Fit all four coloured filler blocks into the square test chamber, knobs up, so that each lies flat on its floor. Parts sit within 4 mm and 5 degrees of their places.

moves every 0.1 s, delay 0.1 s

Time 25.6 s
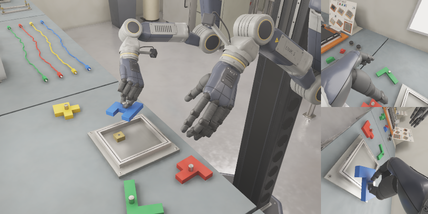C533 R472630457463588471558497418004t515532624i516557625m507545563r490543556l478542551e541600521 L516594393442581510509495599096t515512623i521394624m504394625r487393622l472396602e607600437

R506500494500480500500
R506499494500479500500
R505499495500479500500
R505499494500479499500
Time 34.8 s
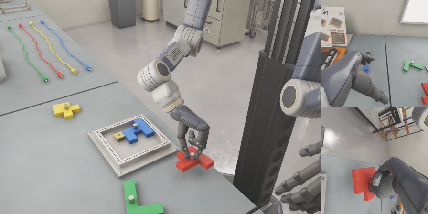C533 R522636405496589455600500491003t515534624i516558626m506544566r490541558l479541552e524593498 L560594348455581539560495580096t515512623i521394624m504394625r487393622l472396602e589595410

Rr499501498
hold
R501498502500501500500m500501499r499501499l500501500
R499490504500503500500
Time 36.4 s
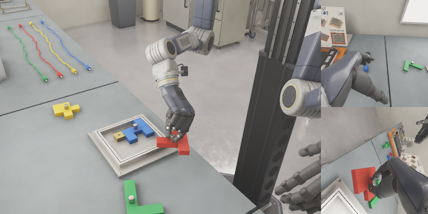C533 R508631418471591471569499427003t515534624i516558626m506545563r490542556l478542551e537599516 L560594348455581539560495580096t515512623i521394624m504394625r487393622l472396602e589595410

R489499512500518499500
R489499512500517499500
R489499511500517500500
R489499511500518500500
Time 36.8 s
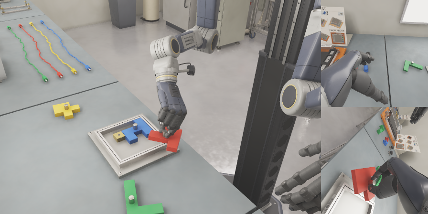C533 R502630423465591480547498412003t515534624i516558626m506545563r490542556l478542551e541600521 L560594348455581539560495580096t515512623i521394624m504394625r487393622l472396602e589595410

R489499511500518499500
R488499511500518499500
R488499511500518499500
R489499511500518499500
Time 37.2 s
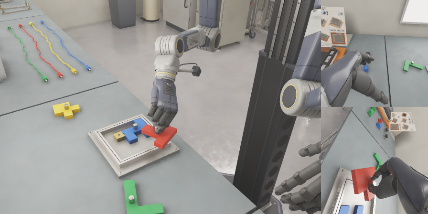C533 R497630428462592490520498402003t515534624i516558626m506545563r490542556l478542551e544600524 L560594348455581539560495580096t515512623i521394624m504394625r487393622l472396602e589595410

R489499511500517499500
R489500511500517499500
R489501511500517499500
R490506510500515499500
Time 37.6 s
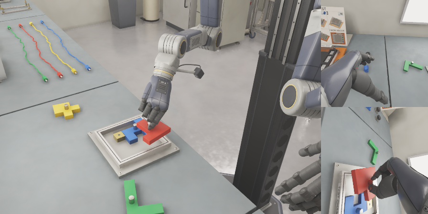C533 R492631432463593500493498400003t515534624i516558626m506545563r490542556l478542551e545600525 L560594348455581539560495580096t515512623i521394624m504394625r487393622l472396602e589595410

R492512508499513500500
R495516506499509500500
R498517504500504500500
R499511502
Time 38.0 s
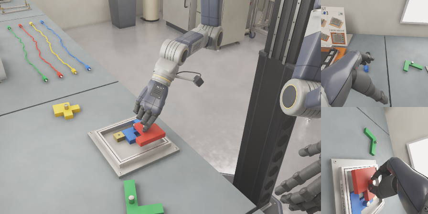C533 R489638435464593505479497402003t515534624i516558626m506545563r490542556l478542551e546600527 L560594348455581539560495580096t515512623i521394624m504394625r487393622l472396602e589595410

R500505501
hold
hold
hold
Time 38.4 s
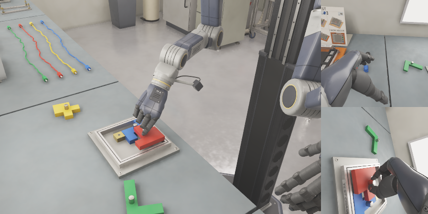C533 R489639435464593505479497402003t515534624i516558626m506545563r490542556l478542551e546600527 L560594348455581539560495580096t515512623i521394624m504394625r487393622l472396602e589595410

R500499502499501499500t503512497r500501499
R500500502499501498500
R500502501
R500502501500500499500
R500502501
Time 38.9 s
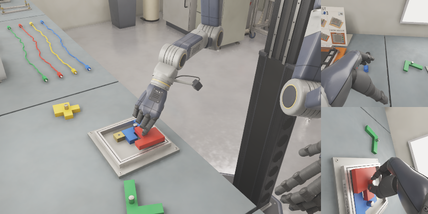C533 R489640435465594505479497402003t516534625i516558626m506545563r490543556l478542551e546600526 L560594348455581539560495580096t515512623i521394624m504394625r487393622l472396602e589595410

R500503501
R501504501
R501504501
R501505501
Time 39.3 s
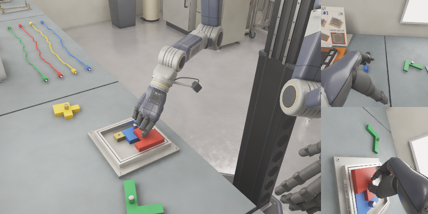C533 R489642435466594505478497402003t516534625i516558626m506545563r490543556l478542551e546600526 L560594348455581539560495580096t515512623i521394624m504394625r487393622l472396602e589595410

R501506501
R501505502
R501503502
R501501501
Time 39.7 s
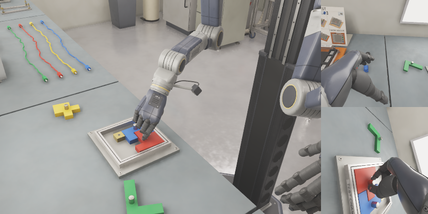C533 R489644435466594505479497402003t515534625i516558626m506545563r490543556l478542551e546600527 L560594348455581539560495580096t515512623i521394624m504394625r487393622l472396602e589595410

R501500501
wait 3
Rt501509497i501491497
Rt500503499i500497499
Rt500499500i500501500
Rt500498500i500502500
R500500501t501497500i500503500
Rt501496500i500504500
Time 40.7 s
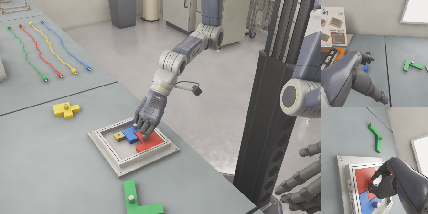C533 R489645435466594505479497402006t515532624i516561626m506545563r490543556l478542551e546600527 L560594348455581539560495580096t515512623i521394624m504394625r487393622l472396602e589595410

Rt501494500i500506500m500500502r500498504l501498503
Rt500494500i499504500m500499507r500499504l500499503
Rt500494500m500499505r500498507l500499504
Rt500497500m500498505l500499502
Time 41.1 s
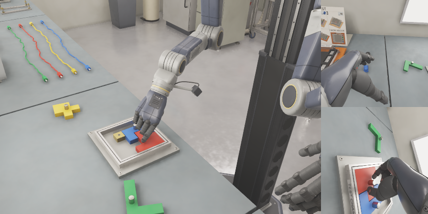C533 R489645435466594505478497402014t515526624i515566626m507544568r490541560l478541554e546600527 L560594348455581539560495580096t515512623i521394624m504394625r487393622l472396602e589595410

R500498502m500499504r500500504l500500502
R497488504r500500502l501498503
R491478507500501501500t500501500r500500502
R479477514500504502500t500502500m500501502l501499503
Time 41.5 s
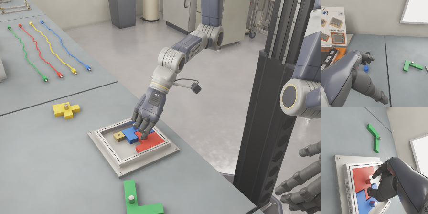C533 R487640436465594505478497403015t515525624i515566626m507542572r490540565l479539558e546600527 L560594348455581539560495580096t515512623i521394624m504394625r487393622l472396602e589595410

R466481521501506503500t500498500i500505499r500500501
R458489526501507503500r500500501
R455496528502507503500i500504500m500500501
R455500528502507503500
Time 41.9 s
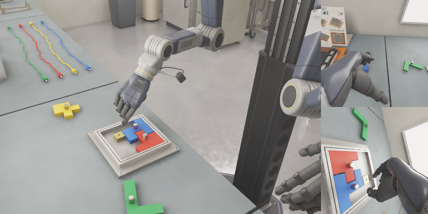C533 R469635447462592510468498405019t515523624i515571625m507543574r490540566l479539559e545600524 L560594348455581539560495580096t515512623i521394624m504394625r487393622l472396602e589595410

R455500528502507503500
R455499528502508503500
R455499528502508504500
R456500528502507504500
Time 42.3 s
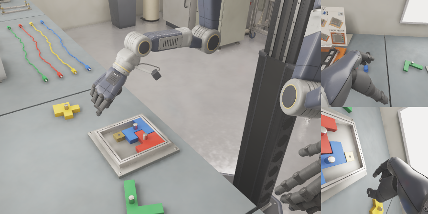C533 R449635459460590518458499409019t515523624i515572626m507543574r490540566l479539559e540600519 L560594348455581539560495580096t515512623i521394624m504394625r487393622l472396602e589595410

R456500528502507503500
R455500527502507503500
R456501527502507503500
R462505524502507503500
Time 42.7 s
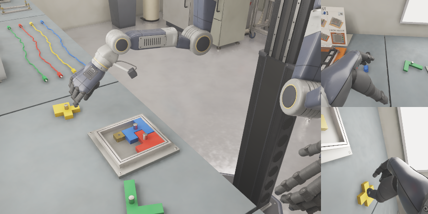C533 R428635471458587525448500414019t515523624i515571626m507543574r490540566l479539559e531598514 L560594348455581539560495580096t515512623i521394624m504394625r487393622l472396602e589595410

R470510520502506503500 L501499501
R481514512
R491515507500501501500
R498509503
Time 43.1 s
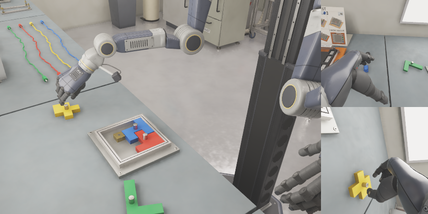C533 R419641477458586529444500417019t515523624i515571626m507543574r490540566l479539559e525597512 L560594348455581539560495580096t515512623i521394624m504394625r487393622l472396602e589595410

hold
hold
hold
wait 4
R498505502500501500500
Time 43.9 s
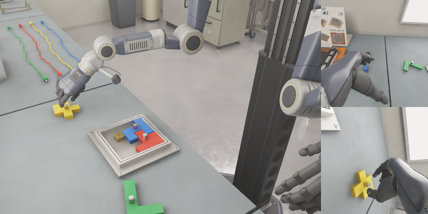C533 R419642477458586529443500418019t515523624i515571626m507543574r490540566l479539559e525597512 L560594348455581539560495580096t515512623i521394624m504394625r487393622l472396602e589595410

R496510504
R495510505500501501500
R495509505t500503500i500496500
R497507504t500505499i500495499r500500499
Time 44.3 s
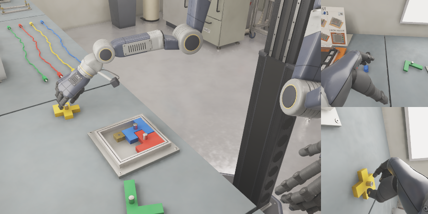C533 R417646478458586530442500418019t515523624i515571626m507543574r490540566l479539559e524596512 L560594348455581539560495580096t515512623i521394624m504394625r487393622l472396602e589595410

R498504502t500502500i500497500r500499500
R500502501t500503500i500497500r500500499
Rt500499500i500500501r500500501
R501500501t500499500
